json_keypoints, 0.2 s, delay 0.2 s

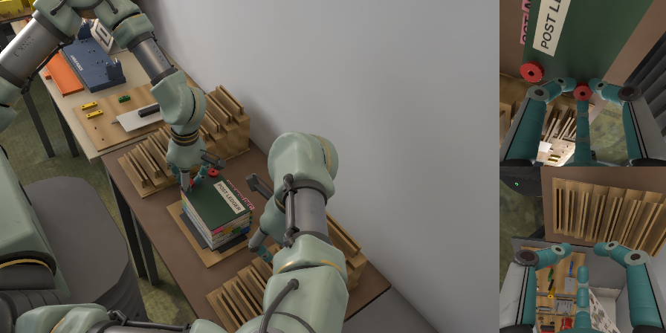R 437 -282 235, 0 1 -100, 92 -40 0, 35, tips 0 -25 146, 22 13 146, -22 13 147. L 430 50 110, 0 0 -100, -59 -81 0, 21, tips 0 18 148, 16 -10 148, -17 -10 149. Base. Camera 136 -542 870, 43 53 -73, 81 -58 5
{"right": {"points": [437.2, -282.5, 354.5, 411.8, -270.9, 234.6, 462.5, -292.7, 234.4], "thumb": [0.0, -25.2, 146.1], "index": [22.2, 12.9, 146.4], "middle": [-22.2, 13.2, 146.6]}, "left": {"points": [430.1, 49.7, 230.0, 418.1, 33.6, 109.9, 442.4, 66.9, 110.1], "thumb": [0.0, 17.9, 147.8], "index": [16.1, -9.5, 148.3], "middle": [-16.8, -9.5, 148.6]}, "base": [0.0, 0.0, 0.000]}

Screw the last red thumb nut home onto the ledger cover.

{"right": {"points": [437.5, -282.4, 354.3, 412.0, -270.9, 234.4, 462.7, -292.8, 234.3], "thumb": [0.0, -24.7, 146.2], "index": [21.8, 13.2, 146.5], "middle": [-21.6, 12.8, 146.5]}, "left": {"points": [430.9, 49.7, 228.7, 421.1, 41.9, 108.7, 440.3, 58.3, 108.8], "thumb": [0.0, 8.1, 140.8], "index": [0.1, -0.6, 137.3], "middle": [0.2, -0.5, 137.6]}, "base": [-0.1, 0.0, 0.000]}
